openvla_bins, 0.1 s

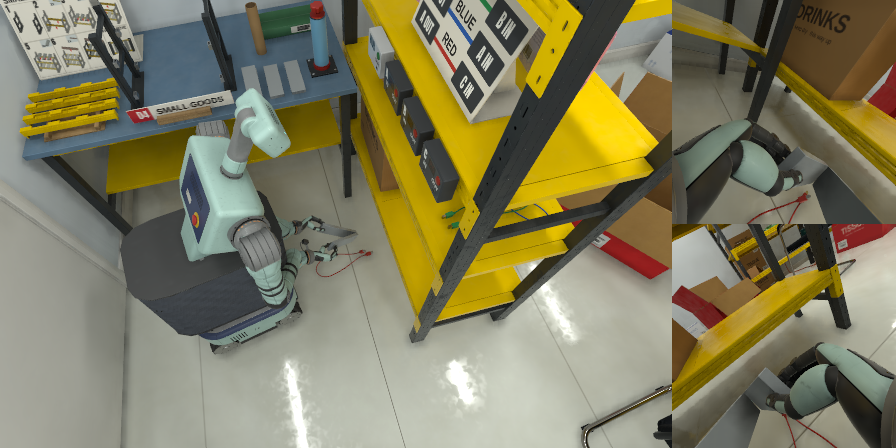R -14 98 1709, 45 -55 70, 82 57 -8, 10, tips 13 28 104, 17 50 105, 4 51 105. L -58 15 1756, 90 39 22, -14 72 -68, 10, tips 13 -27 104, 18 -50 106, 4 -50 105. Base. Camera 1829, -5 -50 -86

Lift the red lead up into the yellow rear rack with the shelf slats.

129 126 126 129 130 126 0 128 128 128 128 128 128 128 128 128 129 126 126 129 131 125 0 128 128 128 128 128 128 128 128 128 128 128 128
